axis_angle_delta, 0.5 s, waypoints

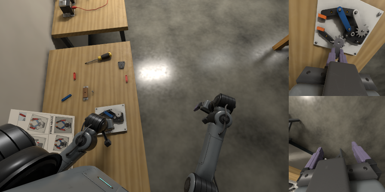R 535 -177 69, 0 0 -100, 0 -100 0, 94. L 171 246 66, 0 0 -100, 74 -68 0, 14. Base. Camera 206 29 835, 29 18 -94, 53 -85 0

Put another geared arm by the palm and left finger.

right position: 0.0 0.0 0.0
left position: 2.4 -0.5 0.0; rotation: 0.00 0.00 -1.00 38.2; gripper: 0.7
base: 0.0 0.0 0.0
